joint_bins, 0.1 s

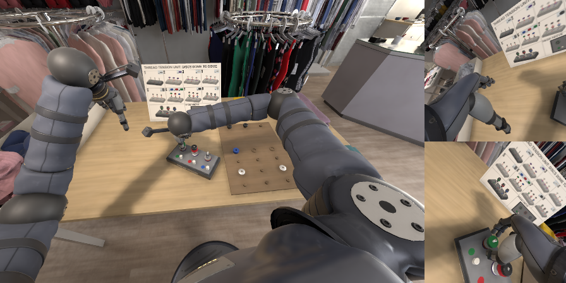R joints 84 35 -94 111 45 -86 93, 548 -115 75, 0 0 -100, 97 -25 0, 38, tips 15 20 125, 23 73 125, 6 73 125, -10 40 66, -21 39 60. L joints 67 6 -38 92 24 -111 41, 609 47 237, 0 0 -100, -100 0 0, 96, tips 15 12 123, 21 -106 124, 4 -106 125, -13 -107 122, -28 -104 102. Torso joints 652. Base. Camera 120 -37 542, 59 -32 -74, -47 -88 0

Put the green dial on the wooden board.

128 128 128 128 128 128 128 80 128 130 127 128 128 128 128 128 128 128 128 127 128 128 127 128 128 128 128 128 128 128 255 128 128 128 128 128 128 128 128 128 128 128 128 128 128 128 128 128 128 128
